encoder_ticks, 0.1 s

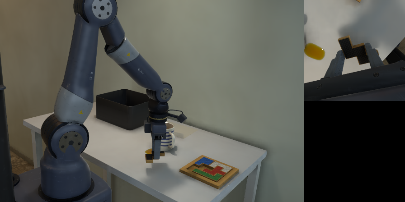R joints 18 20 114 0 46 26, 363 -96 62, 0 0 -100, -69 -72 0, 47. Torso joints 531. Base. Camera -377 -680 534, 74 61 -29, 65 -76 5
2249,2273,3344,2050,2574,2341,47,531,0,0,2048

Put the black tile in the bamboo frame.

2291,2314,3284,2043,2589,2412,43,531,0,0,2048
